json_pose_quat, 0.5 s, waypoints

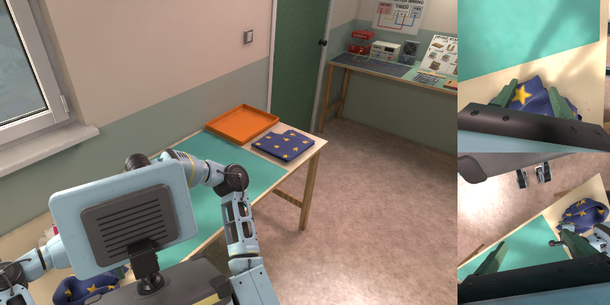R 360 -60 342, 0 0 -100, 0 100 0, 110. L 488 79 24, 0 0 -100, -99 15 0, 64. Base. Camera -361 10 1091, 73 -35 -58, -44 -90 -2
{"right": {"position": [0.360, -0.060, 0.342], "rotation": [0.000, 0.000, 1.000, 0.000], "gripper": 0.110}, "left": {"position": [0.488, 0.079, 0.024], "rotation": [0.002, 0.652, -0.758, 0.000], "gripper": 0.064}, "base": [0.000, 0.000, 0.000]}

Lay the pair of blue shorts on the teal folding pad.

{"left": {"position": [0.489, 0.080, 0.011], "rotation": [0.001, 0.652, -0.758, 0.000]}}
